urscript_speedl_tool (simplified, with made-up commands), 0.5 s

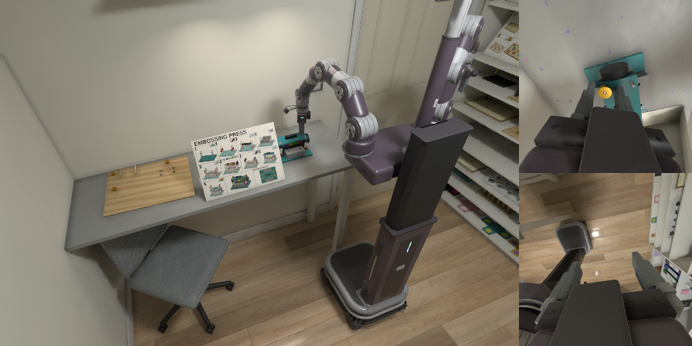R 938 765 1476, 0 100 0, 94 0 34, 94. L 188 977 1512, 1 100 -1, -13 -1 -99, 38. Base. Camera 1094, -3 65 76, 100 5 0

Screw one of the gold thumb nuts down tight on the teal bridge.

right: speedl(in_tool([0.000, 0.000, 0.000, 0.00, 0.00, 0.00]), a=5)
right: rq_move(1)
left: speedl(in_tool([0.000, 0.000, 0.000, 0.01, 0.01, -1.17]), a=5)
left: rq_move(153)
set_base([0.000, 0.000, 0.000])
